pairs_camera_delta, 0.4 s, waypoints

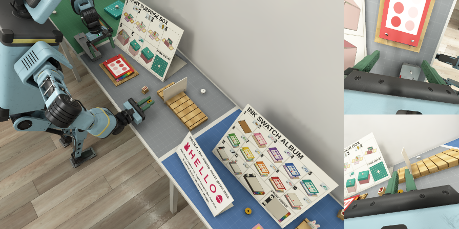R -106 -67 1328, 75 -55 36, 64 74 -22, 18. L -383 -359 1533, 15 69 71, -79 51 -33, 110. Base. Camera 1168, 0 -54 -84

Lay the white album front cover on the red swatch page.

R: position x=+33 y=-5 z=+17 rotation rx=-9.1 ry=+8.6 rz=-0.2 | L: position x=+0 y=+0 z=+0
